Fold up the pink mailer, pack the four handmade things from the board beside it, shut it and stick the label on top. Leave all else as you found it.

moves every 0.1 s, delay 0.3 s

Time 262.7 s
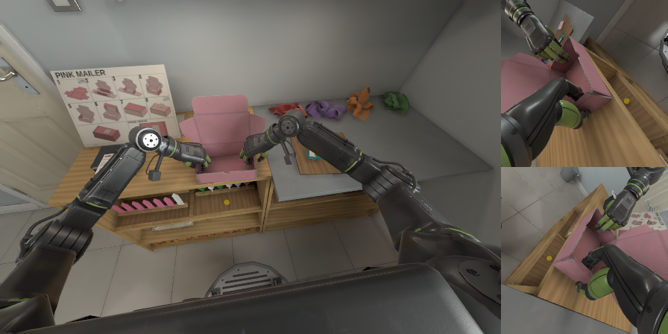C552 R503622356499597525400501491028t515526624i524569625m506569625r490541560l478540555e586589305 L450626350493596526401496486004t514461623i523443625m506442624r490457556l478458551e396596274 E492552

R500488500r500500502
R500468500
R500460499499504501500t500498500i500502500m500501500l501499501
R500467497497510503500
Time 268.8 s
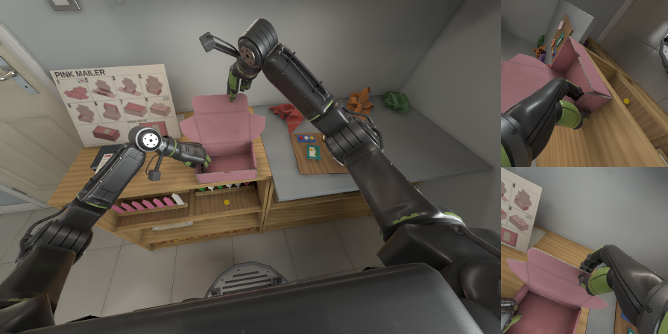C552 R484573381473596503491495599000t516543621i523556624m506555623r490540561l479540556e557566322 L450626350493596526401496486004t514461622i523443625m506442624r490457556l478458551e396596273 E492552

R502500493518500502500i498490496m499490496r500501498l500500498
R501500492518500502500
R501501491518500502500
R501502491518500502500t501516493i498489496r499501499l500501499
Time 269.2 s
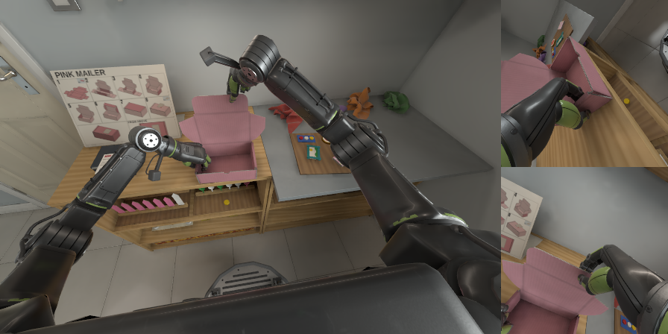C552 R485573379472594520491476597000t517543622i524556624m506555624r491540558l479540553e562570320 L450626350493596527401496486004t514461622i523443625m506442624r490457556l478458551e396596273 E492552

R502503491518500502500
R502504490518500502500
R502505490518500502500t500515493i498487495m500489494r500501499e512517489
R501507490518500502500e511517488
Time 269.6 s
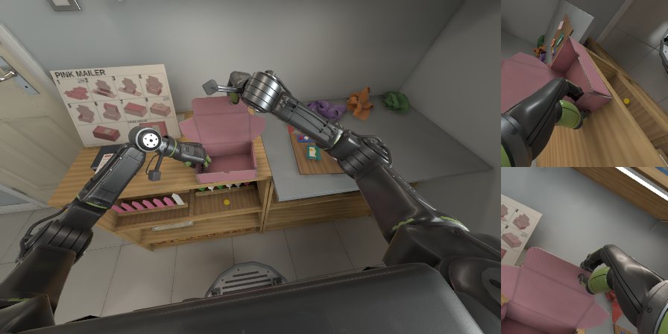C552 R485573377469584545492451587000t517543622i523557625m505555624r490542557l479541552e568577317 L450626350493596526401496486004t514461622i523443625m506442624r490457556l478458551e396596274 E492552

R502508490518500501500
R502512489518500501500
R502516489518501502500
R502521490518501502500t499513495i497485494
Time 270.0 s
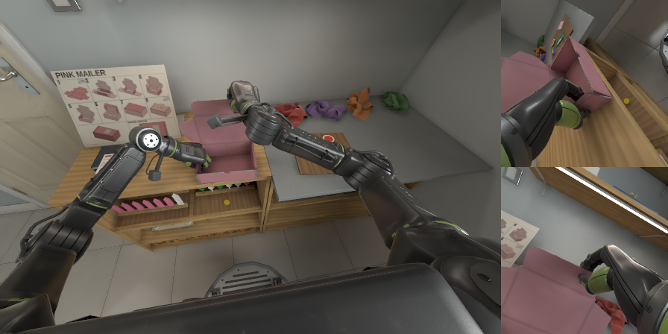C552 R485574373467567566494429570000t517544621i524558625m506555625r490542556l478541551e573585312 L450626350493596526401496486004t514461622i523443625m506442624r490457556l478458551e396596274 E492552

R502525492518500501500e506524480
R501528495517500501500t499510496m499486493e504521482
R501529498517501501500e500520483
R500527500517501501500e497517486
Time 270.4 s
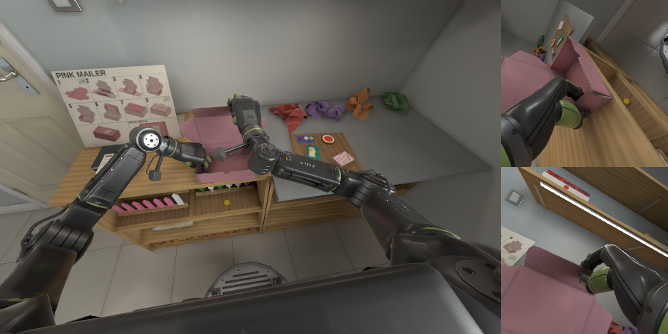C551 R486577368465544583497411546000t517546621i523558626m506557625r490543556l478541551e576595305 L450626351493596527401496486004t514461622i523443625m506442624r490457556l478458551e396596274 E492552

R500526502517501502500t500514493i499489495e494512490
R500521503513500501500e494508494
R500513502506500500500t501518492i499491496
R500507502
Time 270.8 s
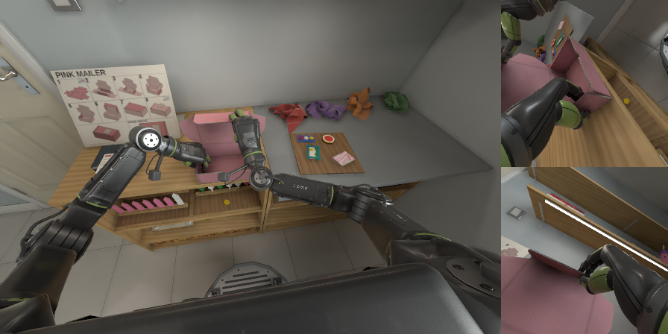C552 R485586367465520592499402521000t516542622i522555624m504556625r490543556l478541551e577603298 L450626350493596526401496486004t514461622i523443625m506442624r490457556l478458551e396596274 E492552

R500505502498500500500i498493497
hold
R501501502494500500500t501515494i499495498m501488494l500501500
R501495502488500499500t501512495i499496498m502489494
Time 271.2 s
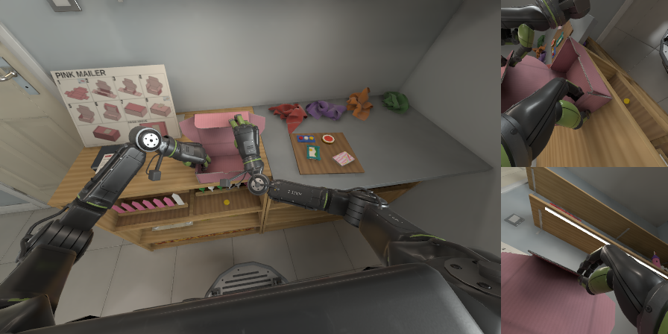C552 R485588367465510593499401510000t515540623i523554624m504556625r490543556l478541551e575605297 L450626350493596526401496486004t514461622i523443625m506442624r490457556l478458551e396596274 E492552

R502491502484500498500t500506498i499498499m501494497
R502488502482500498500t499500500i500499500m499500500l500499500
R501487503482501498500t499498500i500502500m498503501
R501485503483501498500t499496500i500504500m498505501e499487513
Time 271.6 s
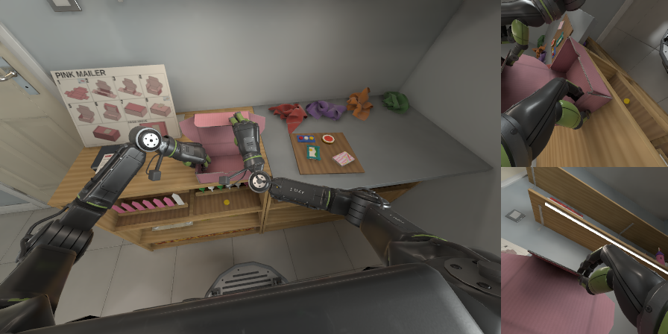C552 R485587367465520591499402521000t516541623i523555624m506556624r490543556l478542551e576605297 L450626350493596526401496486004t514461622i523443625m506442624r490457556l478458551e396596274 E492552

R501485503484500499500t500498500i500501500m499502500e499483516
R500485505484500499500t500497500i500502500m499502500
R502484498487500498500t500486501i500514501m500512500r500498504l501499504 L499504499t501485494i499507497m500505498
R507481484t500485501i500516500m501512500r500499504l501499503 L499503499t500499500i500501500m500501500
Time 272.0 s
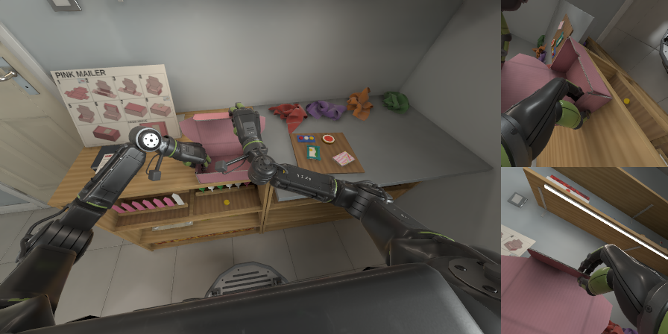C552 R486582368466543583496411545006t515538623i523558624m504560625r490543556l478541551e576601300 L450626350493596526401496486004t514461622i523443625m506442624r490457556l478458551e396596274 E492552

R514484477497501499500t500488501i500511501m502509500r500498504l501498504 L499501499t500502500i500498500m500498500
R520489477494502499500t500493500i500505500m502505500r500499505l500499504 L500499499t500504500i500496500m500496500
R525497482490503498500t500492500i500506500m501507500e515490500 L500498499t500501500i500499500m500499500
R530504486486505496500m501506500r500500504l500501503 L500496499t500502500i500498500m500498500
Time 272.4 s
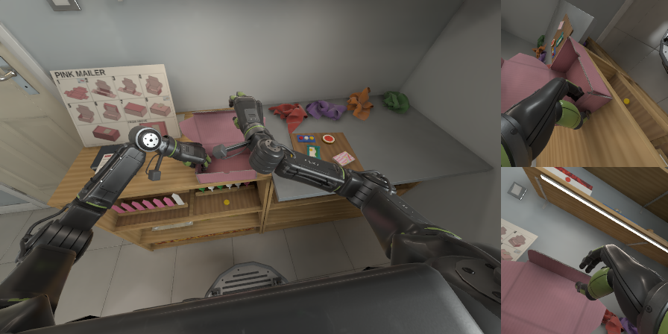C552 R488575364467556576495418558031t515525624i523572625m504571625r490541560l478540554e577595305 L450626350493596526401496486006t514463623i523442625m506441625r490457556l478458551e396596274 E492552

R534509489484506495500t500491500i500507500m500508500l501500502 L500485499t501510501i500492500m500493500r500500503l501502502
R534510490483506495500r500500502 L500467499i500491500m500492500r500501504l500501503
R534511491483505495500t500493500i500507500m500507500 L499458498500499499500t501509501r500504505l501502506e494482510
R534511493483505495500 L496460497498497497500m500497501r500502505l500500504
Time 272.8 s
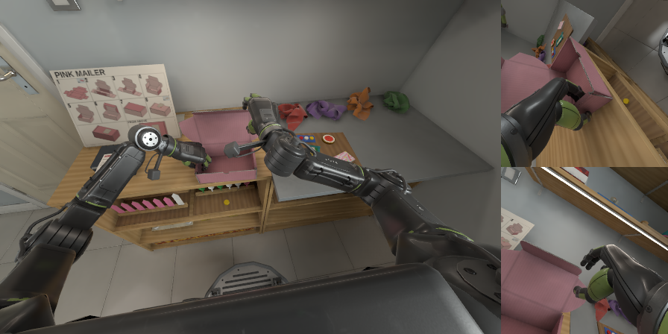C552 R502576356475572565496432573049t515515624i523579625m506579625r490540565l478539559e585591303 L450623350492596526401496486015t514467623i523437625m506437625r490457557l478459551e396595274 E492552

R537513498484503494500t500496500i500504500m500504500 L491470496496494494500t500503500i500498500r500500504l500500502
R540514505486500494500e534485484 L486482494495491490500t500502500m500499500r500499503l500500502
R543517510486499495500t500497500i500503500m500503500e537482480 L482489493494489488500m500498500r500500502
R543518511486498495500 L480490492494489487500i500499500r500500502
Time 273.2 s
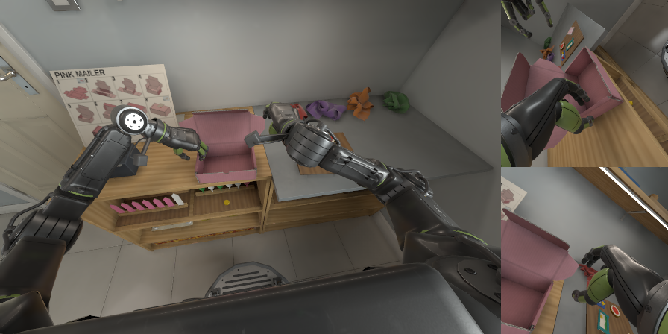C552 R515582352484586549497450587062t515509624i523586625m506586625r490540566l479539559e591589302 L449609349495597524402499483030t515476624i523430625m506430625r490460562l478460557e393589277 E492552

R542517510486498494500t501497500i500503500m500503500 L480491492494489487500t500501500i500499500l500500501
R543516510487498494500 L480491492494488487500r500500501
R543516511487498495500t500497500i500503500m500503500 L481492492493488487500t500502500i500499500m500499500
R545517511486498495500 L481493492493489487500l501501501
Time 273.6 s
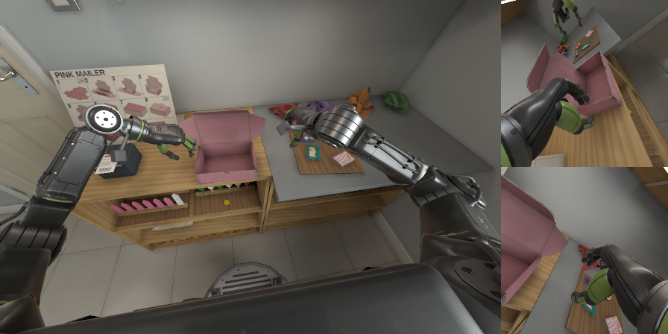C552 R534590356491595529492470595068t515506624i523589625m506589625r490540566l479539559e605582293 L441604346510598515407514467034t515477624i523429625m506428625r490459565l478460558e388589271 E492552

R545515509489496496500 L481493492494489488500i500498500m500499500
R547511507494493497500t500499500 L480493492494489488500
R548508505497490498500 L480492491494489487500t500502500m500499500
R548507504498489499500 L481492490493488487500
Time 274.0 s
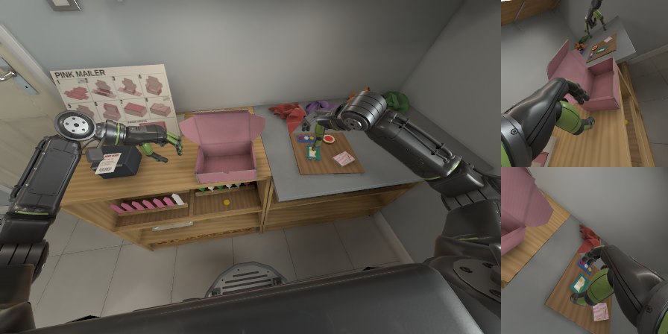C552 R554598360497600508487491599074t515503624i523592625m506592625r490540566l479539559e614575286 L434601343527596508418527449036t515479624i523428625m506428625r490459566l479461559e384590263 E492552

R548507505498489500500 L481492490493488488500i500499500m500498500
R548507506499489500500 L481493490494489488500
R547508506499489499500 L481493491494489488500t501501500i500499500
R547510505499488499500 L480493492493489487500
